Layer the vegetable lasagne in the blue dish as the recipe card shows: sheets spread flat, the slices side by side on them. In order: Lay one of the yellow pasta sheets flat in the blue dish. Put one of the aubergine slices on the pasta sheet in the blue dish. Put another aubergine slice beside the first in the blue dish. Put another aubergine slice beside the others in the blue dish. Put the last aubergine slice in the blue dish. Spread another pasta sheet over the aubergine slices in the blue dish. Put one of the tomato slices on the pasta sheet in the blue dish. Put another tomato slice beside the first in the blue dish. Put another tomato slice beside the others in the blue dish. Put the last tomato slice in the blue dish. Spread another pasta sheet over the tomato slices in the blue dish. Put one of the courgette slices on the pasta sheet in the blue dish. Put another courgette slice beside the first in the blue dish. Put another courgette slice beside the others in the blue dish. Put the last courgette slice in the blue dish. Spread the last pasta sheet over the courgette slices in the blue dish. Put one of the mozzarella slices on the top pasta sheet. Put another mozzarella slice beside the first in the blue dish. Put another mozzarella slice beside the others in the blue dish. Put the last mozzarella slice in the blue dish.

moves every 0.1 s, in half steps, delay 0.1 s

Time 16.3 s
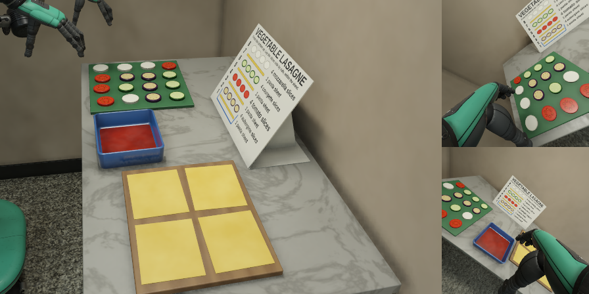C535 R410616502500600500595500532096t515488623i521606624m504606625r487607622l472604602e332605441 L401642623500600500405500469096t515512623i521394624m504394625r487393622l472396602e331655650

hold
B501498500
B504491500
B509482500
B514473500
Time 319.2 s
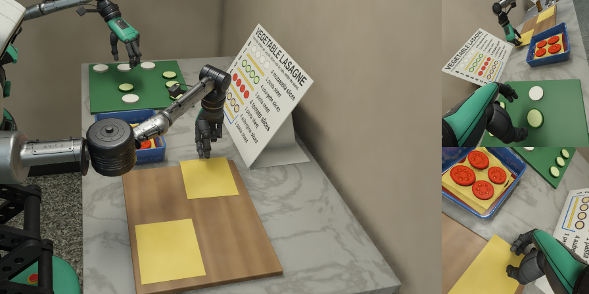C535 R504682498511586450481551584028t515525624i524568625m506568625r490541565l479539559e455638437 L432665600501600500418501558063t515492624i523414625m506414625r490460566l479461559e334639602

R496500511489502496500
R496498511489500496500
R496498511490500498500
R496498511490502498500
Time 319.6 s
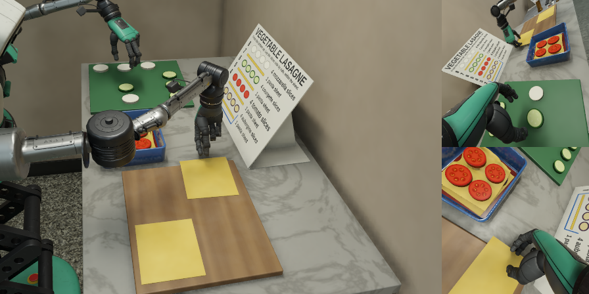C535 R503682500512582444482557580028t515525624i524568625m506568625r490541565l479539559e454637443 L432665600501600500418501558063t515492624i523414625m506414625r490460566l479461559e334639602

R495504510490502498500
R495508510489500496500
R498516507490500498500
R500518506490500498500
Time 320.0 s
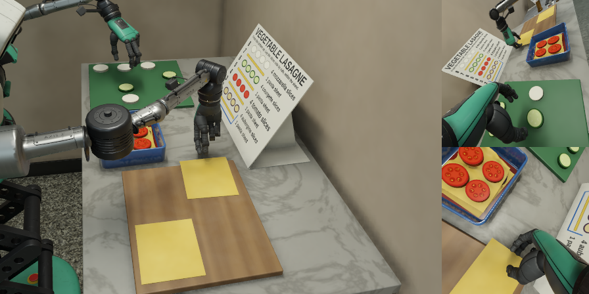C535 R502684502513577437484564575028t515525624i524568625m506568625r490541565l479539559e452637450 L432665600501600500418501558063t515492624i523414625m506414625r490460566l479461559e334639602

R503518495493500498500
R504514486493500498500
R506508479
R504504480
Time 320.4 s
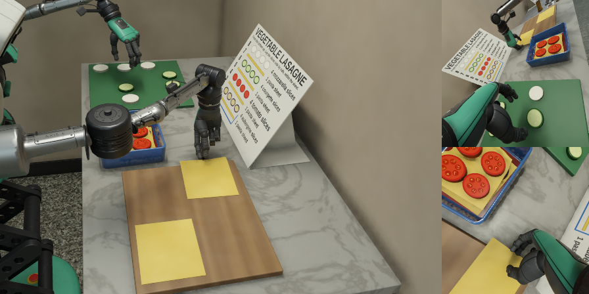C535 R503687500513574434485567572028t515525624i524568625m506568625r490541565l479539559e452638451 L432665600501600500418501558063t515492624i523414625m506414625r490460566l479461559e334639602

R504500483
R501498489
R500498494
hold
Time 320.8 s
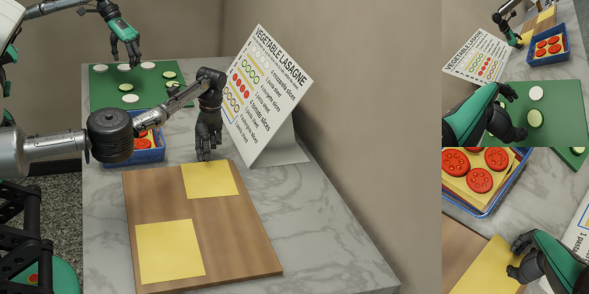C535 R504687497513574434485567572028t515525624i524568625m506568625r490541565l479539559e453638448 L432665600501600500418501558063t515492624i523414625m506414625r490460566l479461559e334639602

hold
R500498500
R500494500503500500500
R500490500506500500500
R502486499506500500500
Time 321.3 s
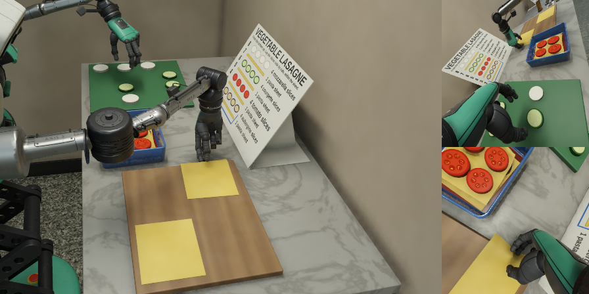C535 R504686498513574434485567573028t515525624i524568625m506568625r490541565l479539559e453638448 L432665600501600500418501558063t515492624i523414625m506414625r490460566l479461559e334639602

R500484497507500502500
R499480498507500502500
R497484497508500501500
R500488494508500501500e504492478
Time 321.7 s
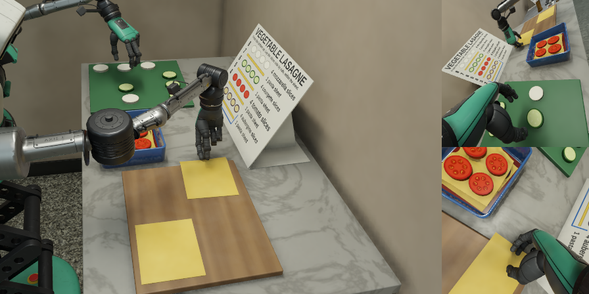C535 R504683497513577438484563576028t515525624i524568625m506568625r490541565l479539559e453637445 L432665600501600500418501558063t515492624i523414625m506414625r490460566l479461559e334639602

R502496490510500502500e506494476
R502498490510500502500e506498476
R501502489508500503500
R501500489508500503500
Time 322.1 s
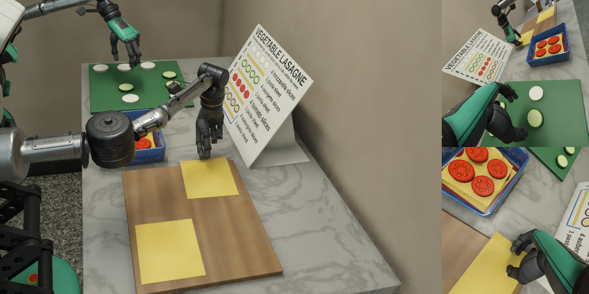C535 R504682496512581443483558579028t515525624i524568625m506568625r490541565l479539559e455637441 L432664600501600500418501558063t515492624i523414625m506414625r490460566l479461559e334639602

R502498490510500502500
R502496490508500501500
R501496489508500501500
R501498489507500502500
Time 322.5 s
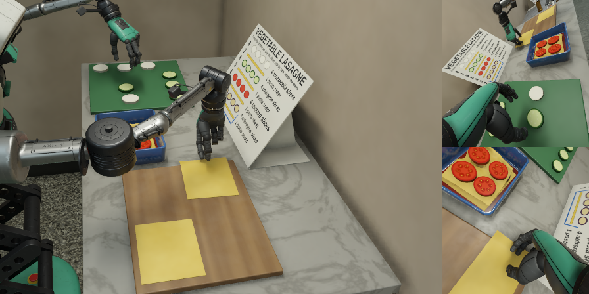C535 R504682495511585448483553583028t515525624i524568625m506568625r490541565l479539559e455638436 L432665600501600500418501558063t515492624i523414625m506414625r490460566l479461559e334639602

R501500492507500502500
R502500493507500502500
R502498493
R500498494504500502500
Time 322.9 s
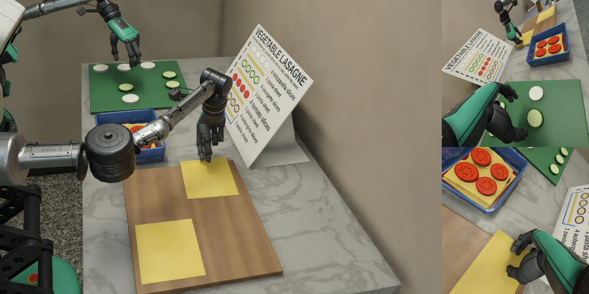C535 R505682493510587452482549585028t515525624i524568625m506568625r490541565l479539559e456638432 L432665600501600500418501558063t515492624i523414625m506414625r490460566l479461559e334639602

hold
hold
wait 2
R500502500
R500504500
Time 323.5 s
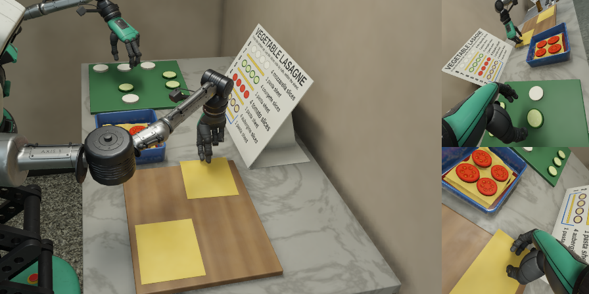C535 R505682492510588454482547586028t515525624i524568625m506568625r490541565l479539559e456639431 L432665600501600500418501558063t515492624i523414625m506414625r490460566l479461559e334639602

R502506499
R502506499
R502506499
R500506500
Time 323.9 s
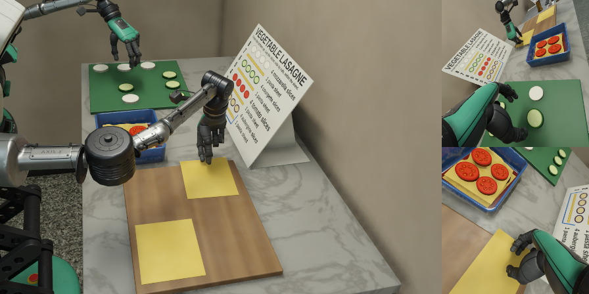C535 R505683492510588454482547586028t515525624i524568625m506568625r490541565l479539559e456639431 L432665600501600500418501558063t515492624i523414625m506414625r490460566l479461559e334639602

R500506500
R500506500
R500506500
R500506500
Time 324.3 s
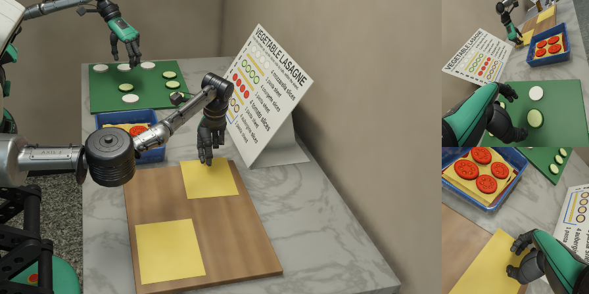C535 R505685492510588454482547586028t515525624i524568625m506568625r490541565l479539559e456640431 L432665600501600500418501558063t515492624i523414625m506414625r490460566l479461559e334639602

R499504498
R502498499
R502498499i500501501
Ri500501501
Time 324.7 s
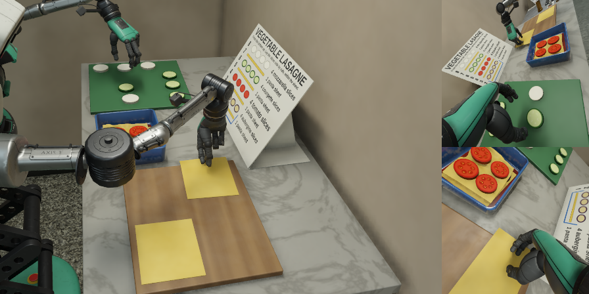C535 R505685492510588454482547586027t515525624i524568625m506568625r490541565l479539559e456640431 L432665600501600500418501558063t515492624i523414625m506414625r490460566l479461559e334639602

hold
Ri500501500
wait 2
R499500498
R500502497i500501500
R500502494
R502502493
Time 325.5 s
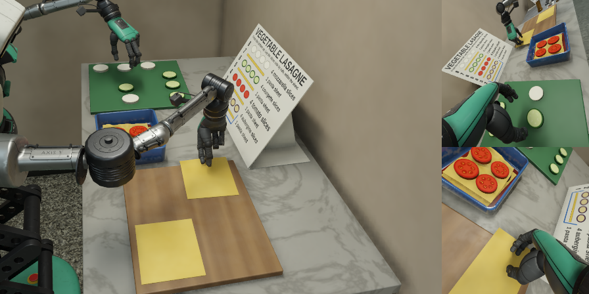C535 R505685492510588454482547586027t515525624i524568625m506568625r490541565l479539559e456640430 L432665600501600500418501558063t515492624i523414625m506414625r490460566l479461559e334639602

R502502490
R502502490
R502502490
R502502493
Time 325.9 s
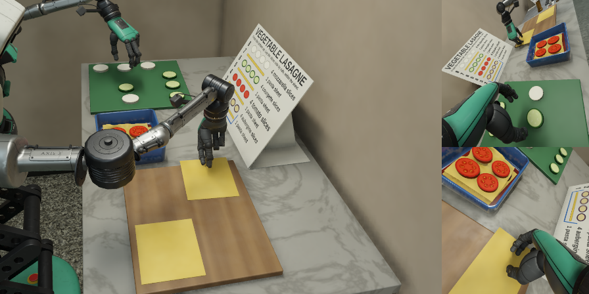C535 R506685491510588454482547586027t515525624i524568625m506568625r490541565l479539559e456640429 L432665600501600500418501558063t515492624i523414625m506414625r490460566l479461559e334639602

hold
Rm501500500
hold
Ri500502501
hold
Rm500500501
R502502496m499500500
hold
R500498497
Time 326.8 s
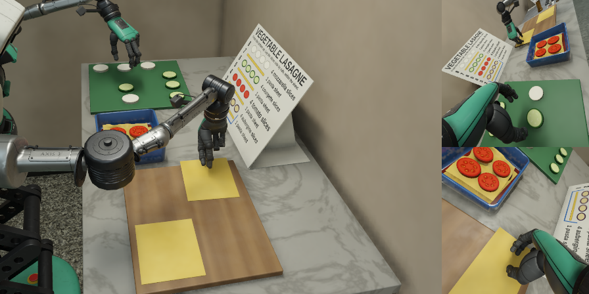C535 R506685490510588454482547586027t515525624i523568626m506568625r490541565l479539559e456640429 L432665600501600500418501558063t515492624i523414625m506414625r490460566l479461559e334639602

R499494498497500500500
R497488503496502498500
R495484510493500498500
R493486517492500497500i500499499
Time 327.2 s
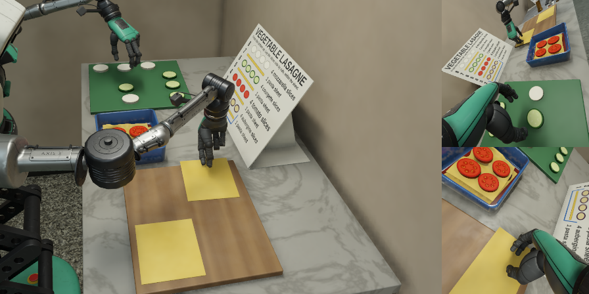C535 R506683490510587452483549586028t515525624i524569626m506568625r490541565l479539559e456640429 L432665600501600500418501558063t515492624i523414625m506414625r490460566l479461559e334639602

R491492524489500496500
R493496525489500496500
R492498528490500498500
R492498528490500498500
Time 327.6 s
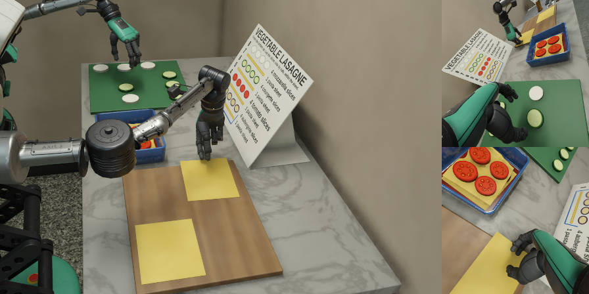C535 R504682494511584446483555582028t515525624i524568625m506568625r490541565l479539559e456638435 L432665600501600500418501558063t515492624i523414625m506414625r490460566l479461559e334639602

R491500529489500499500
R492498528487500498500
R494502527489500496500
R496508522492500497500
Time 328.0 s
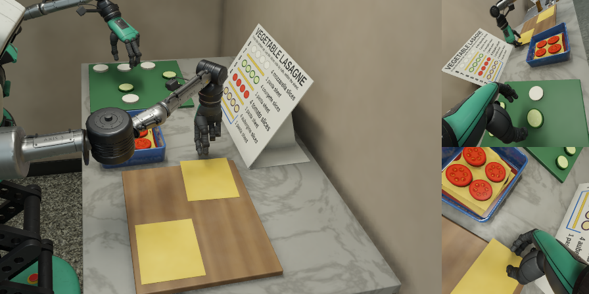C535 R503682500512579440484561577028t515525624i524568625m506568625r490541565l479539559e454637445 L432665600501600500418501558063t515492624i523414625m506414625r490460566l479461559e334639602

R495518515493500498500
R495524510493500498500
R498524507
R500518503
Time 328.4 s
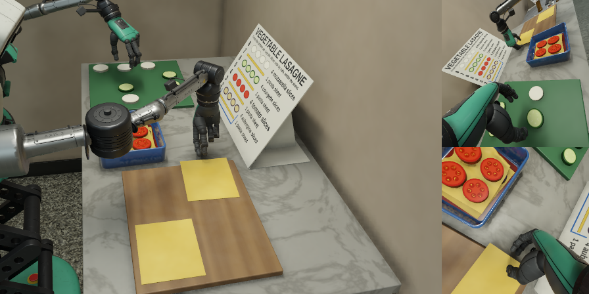C535 R502685503513575436485566574028t515525624i524568625m506568625r490541565l479539559e451637451 L432665600501600500418501558063t515492624i523414625m506414625r490460566l479461559e334639602

R500510500499500498500
hold
hold
R500500497
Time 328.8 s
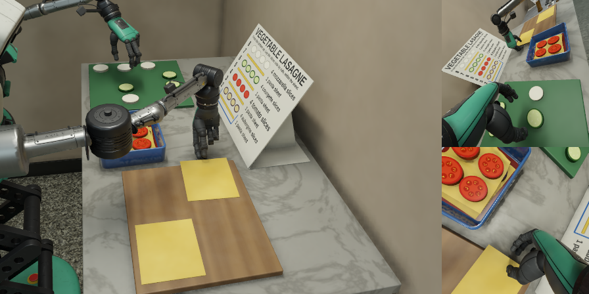C535 R502687503514575435485566573028t515525624i524568625m506568625r490541565l479539559e451639452 L432665600501600500418501558063t515492624i523414625m506414625r490460566l479461559e334639602

R503502495
R503500492
R502498490
R502498487
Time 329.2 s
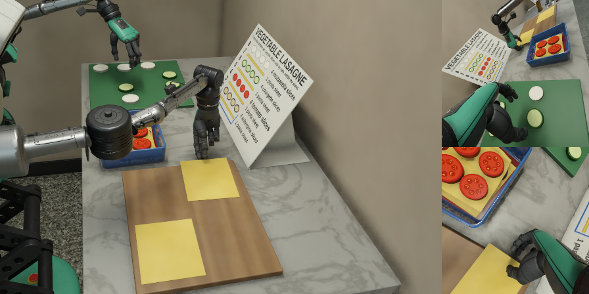C535 R502687502514575435485566573028t515525624i524568625m506568625r490541565l479539559e451639451 L432665600501600500418501558063t515492624i523414625m506414625r490460566l479461559e334639602

R502500485
R504502483
R504500483
R504498486
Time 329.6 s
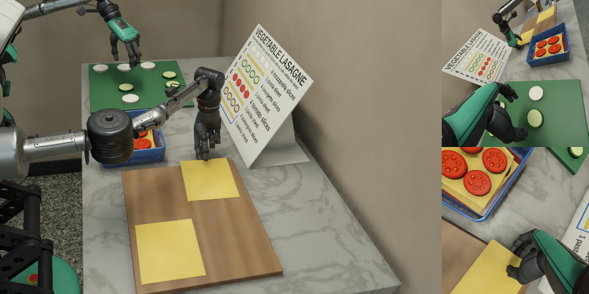C535 R503688499514575435485566573028t515525624i524568625m506568625r490541565l479539559e453639448 L432665600501600500418501558063t515492624i523414625m506414625r490460566l479461559e334639602

R502496487
hold
R502498496
hold
